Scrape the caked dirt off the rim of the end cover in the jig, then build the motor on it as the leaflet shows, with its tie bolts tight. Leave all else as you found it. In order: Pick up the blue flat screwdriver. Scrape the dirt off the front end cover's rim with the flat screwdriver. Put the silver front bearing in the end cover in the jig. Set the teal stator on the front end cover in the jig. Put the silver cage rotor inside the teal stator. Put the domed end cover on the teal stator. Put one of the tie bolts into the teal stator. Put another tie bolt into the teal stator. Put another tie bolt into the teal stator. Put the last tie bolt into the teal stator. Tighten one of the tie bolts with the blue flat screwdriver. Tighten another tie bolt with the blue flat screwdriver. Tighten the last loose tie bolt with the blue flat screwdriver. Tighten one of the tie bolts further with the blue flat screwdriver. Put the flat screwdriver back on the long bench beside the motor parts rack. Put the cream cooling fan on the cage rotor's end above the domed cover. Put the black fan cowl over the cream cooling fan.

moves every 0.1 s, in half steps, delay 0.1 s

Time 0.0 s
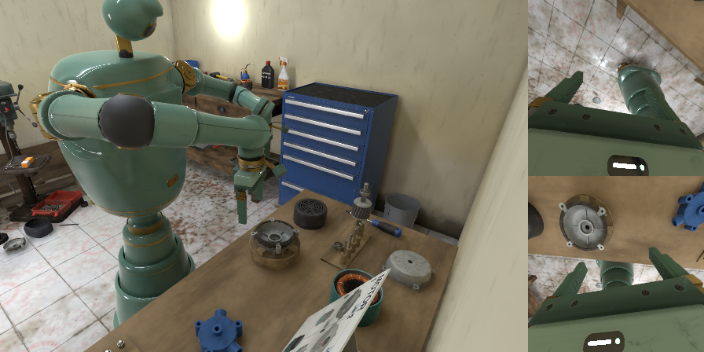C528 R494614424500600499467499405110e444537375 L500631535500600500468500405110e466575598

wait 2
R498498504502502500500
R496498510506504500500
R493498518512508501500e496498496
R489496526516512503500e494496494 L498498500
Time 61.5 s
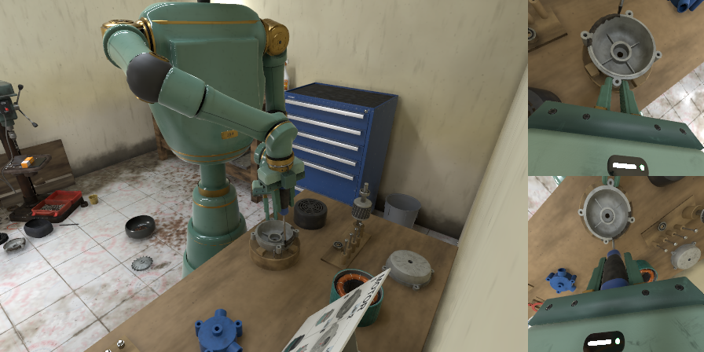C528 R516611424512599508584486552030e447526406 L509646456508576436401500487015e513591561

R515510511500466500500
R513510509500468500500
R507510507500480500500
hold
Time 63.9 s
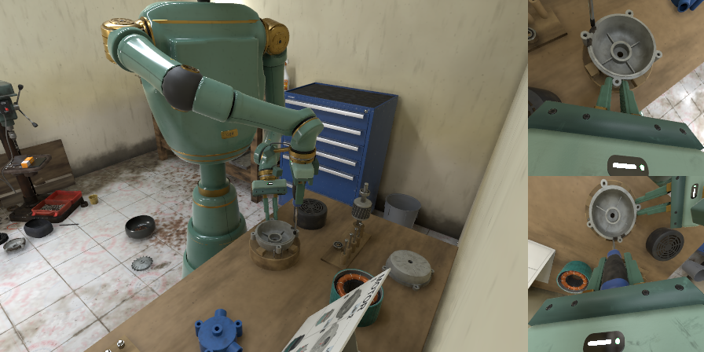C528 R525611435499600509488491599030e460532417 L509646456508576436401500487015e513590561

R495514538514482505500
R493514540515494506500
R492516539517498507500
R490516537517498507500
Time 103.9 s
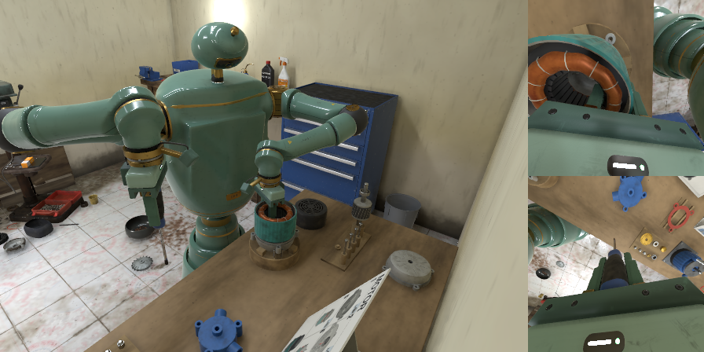C528 R447589379500600500510500401029e378549397 L506640448499600500455500589033e568568479

L500492500e500494500
L500492500e500494500
L500492500e494494498
L500494500e498492499
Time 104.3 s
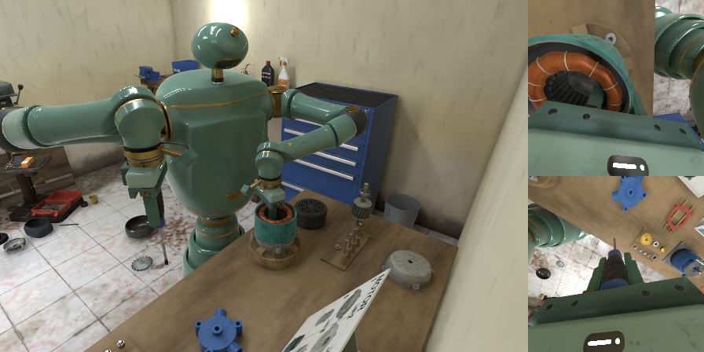C528 R447589379500600500510500401029e378549397 L506642448499600500455500589033e569569479

L500492500e497492498
L500492500e497494498
L500492500e498492499
L500496500e498496499
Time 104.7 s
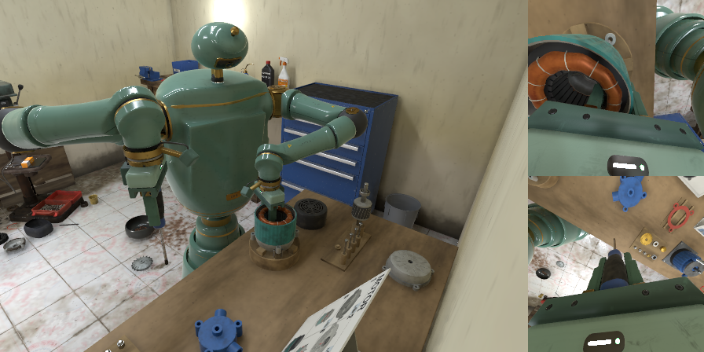C528 R447589379500600500510500401029e378549397 L506643448500600500455500589033e568570479

L500498500e500498500
L500502500e500502500
L500504500e498502499
L500486500
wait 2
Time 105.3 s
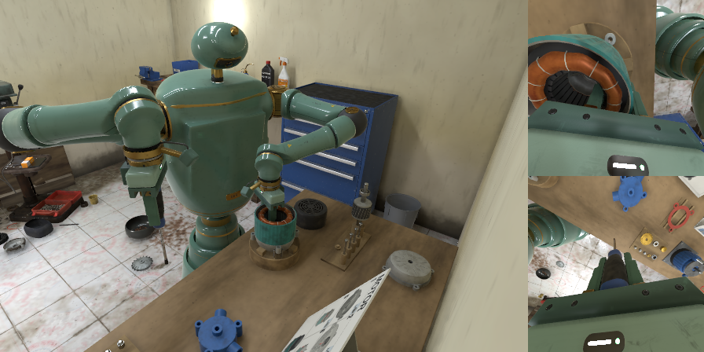C528 R447590379500600500510500401029e378549397 L506643448500600500455500589033e568569479

hold
hold
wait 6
L500490500
L500510500500500500517
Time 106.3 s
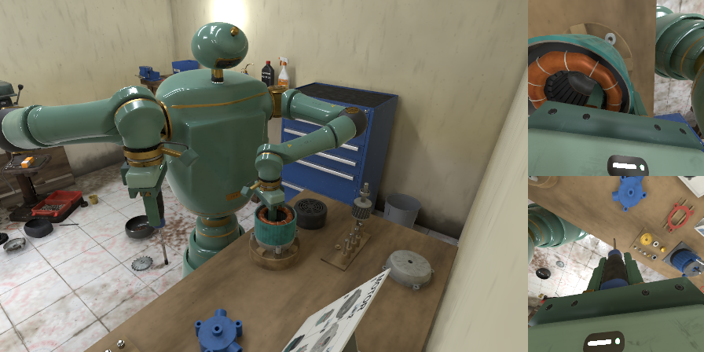C528 R447589379500600500510500401029e378549397 L506643448499600500455500589033e568570479

hold
hold
hold
L500496503
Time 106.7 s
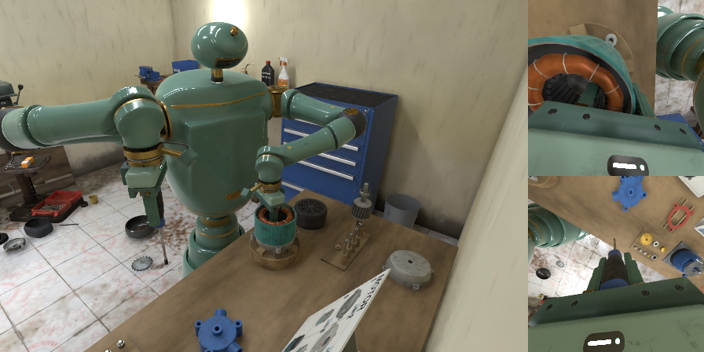C528 R447590379500600500510500401029e378549397 L506644448499600500455500589050e568571479

L499476504
L499452502
L500430500
L499418502
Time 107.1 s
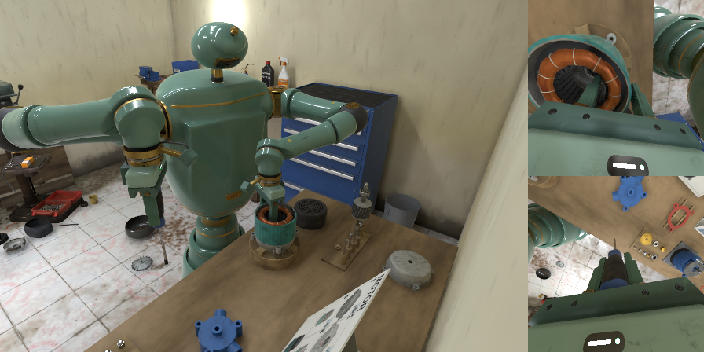C528 R447589379500600500510500401029e378549397 L506635448500600499455500589050e569563480

L499428502
L500450500
L500474500
hold
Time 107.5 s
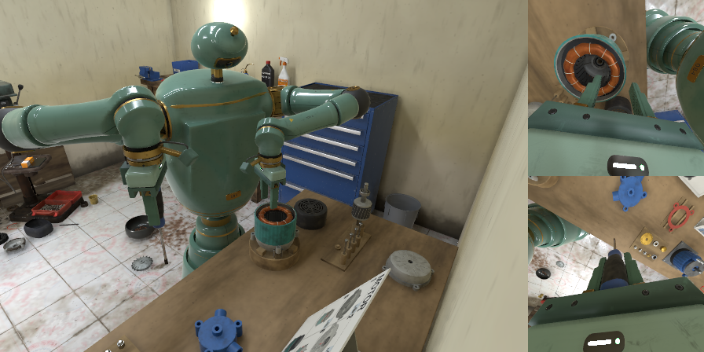C528 R447589379500600500510500401029e378549397 L506623448499600500455500589050e568554481

hold
L499498502
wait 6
R499490502e500494500 L499490502e498486503
R499474502e500482503 L499476502e493462507
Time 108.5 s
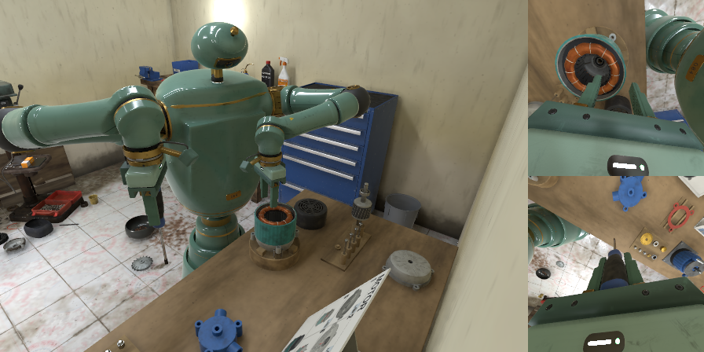C528 R447589379500600500510500401029e378549397 L506622448499600500455500589050e568553481

R498460503498500499500e499470504 L500462503e490442510
R498450503e501464506 L500450503e488434513
R500452503e502462504 L499452502e489440512
R500458503e502462504 L499460502e490450510
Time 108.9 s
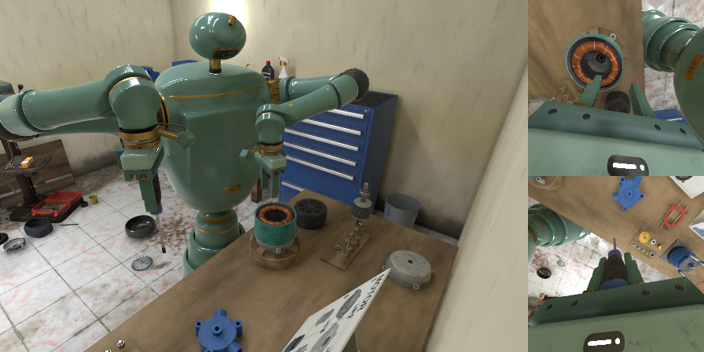C528 R447579380501600499510499401029e378541398 L506613449500600500455500589050e566539484

R500458500e502460504 L500458500e490450510
R500458500e502460504 L500458500e491452509
R500456500e502456504 L502458501e491450509
R500456500e502456504 L502456501e491448509
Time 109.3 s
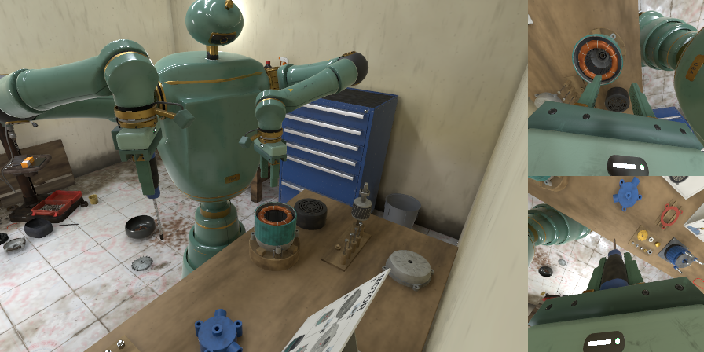C528 R447569380501600499510499401029e379532399 L506603449500600500455500589050e564528486

R500462500e502460504 L500460500e493454507
R500474500e500468503 L500474500e493466503
Le494480501
R500498500500500500500
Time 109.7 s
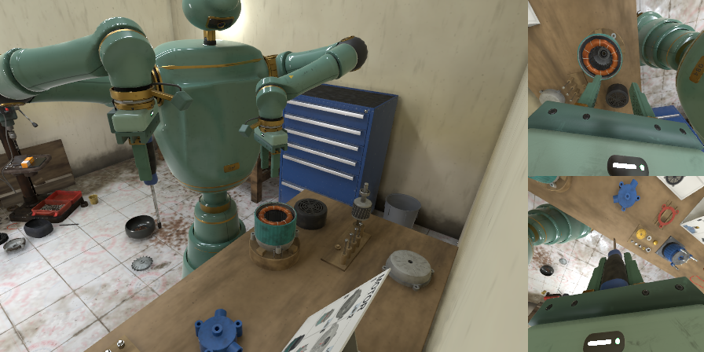C528 R447564379501600499510499401029e379526399 L506597448500600500455500589050e563521487

hold
hold
hold
L516498505500504500480
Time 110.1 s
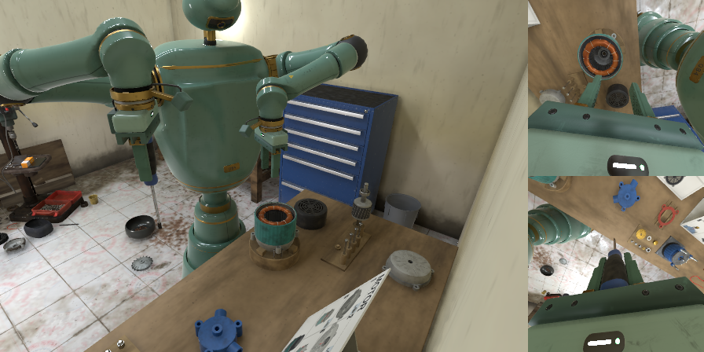C528 R447564379501600499510499401029e379526399 L506598448499600500455500589050e562520487

L540500507500508500500
R502498501 L569502510500512500500
L589504513500518500500
L600504516500520500500
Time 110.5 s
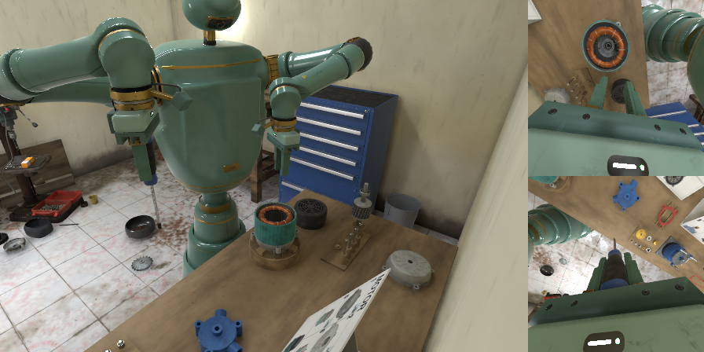C528 R447564379501600499510499401029e379526399 L520598450499600500463500593030e571524497

L601504517501520498500
L601504517501520498500
L603504515500522500500
L601504517500522500500
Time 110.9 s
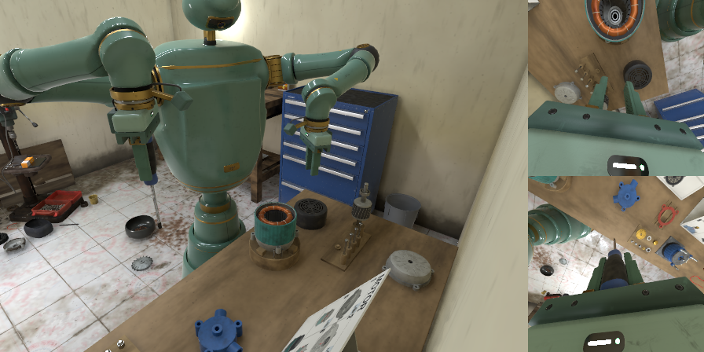C528 R447564379501600499510499401029e379526399 L543599453499600500479500598030e581530513

L600504518500520497500
L601502517500520497500
L600502516501520498500
L594502514500518500500
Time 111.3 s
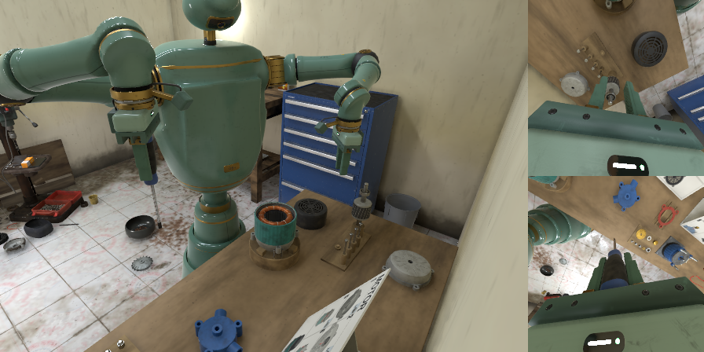C528 R447564379501600499510499401029e379526399 L565600456499600501495499600030e585534525

L583504511498516499500
L563502509500512497500
L535500506501508498500
L513500502
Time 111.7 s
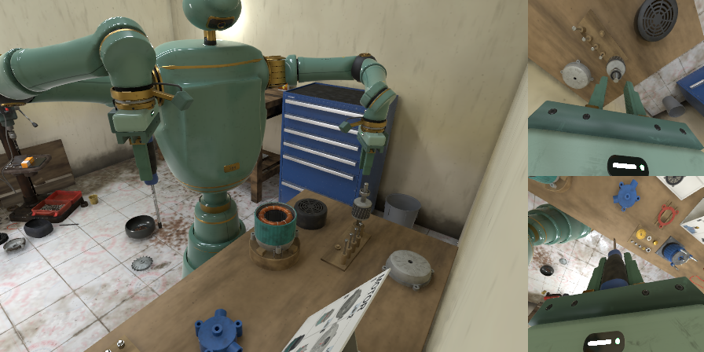C528 R447564379501600499510499401029e379526399 L579601458499600501504499600030e586537530

L503500500
L500498500
hold
hold
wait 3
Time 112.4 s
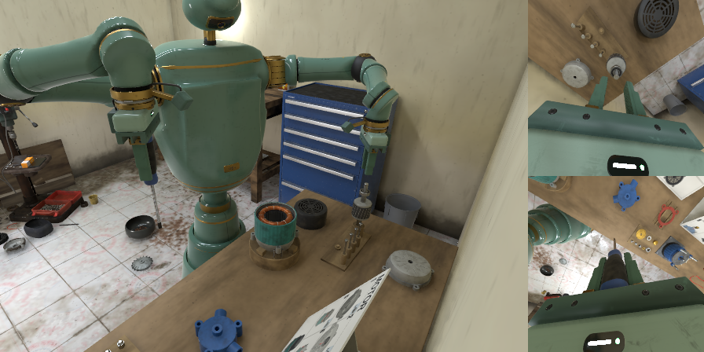C528 R447564379501600499510499401029e379526399 L580601458499600501505499600030e586537530

hold
L504524501
L510548503
L509556504
L506552505
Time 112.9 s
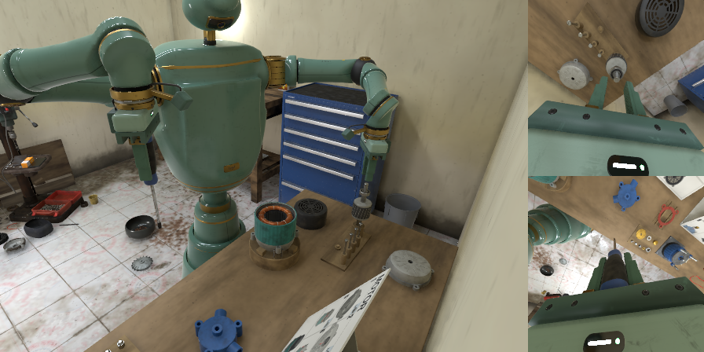C528 R447564379501600499510499401029e379526399 L581609458499600501505499600030e586541530

L503546502498500499500
L500538503
L499522502
hold
